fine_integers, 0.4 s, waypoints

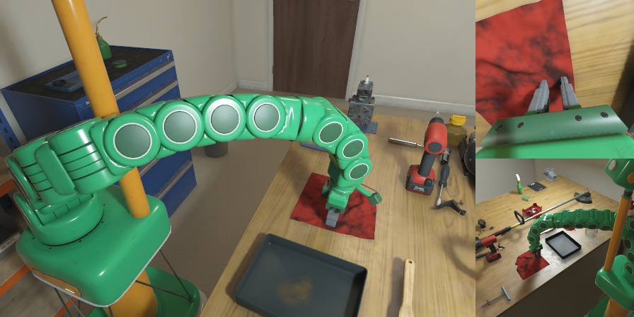R -297 626 774, 0 -9 -100, 100 -3 0, 26. Camera 376 672 1460, -73 -36 -58, -41 91 -6
-29705,62567,77439,22054,21458,-935,2567

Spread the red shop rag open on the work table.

-24473,63219,77308,22155,21325,-943,2562
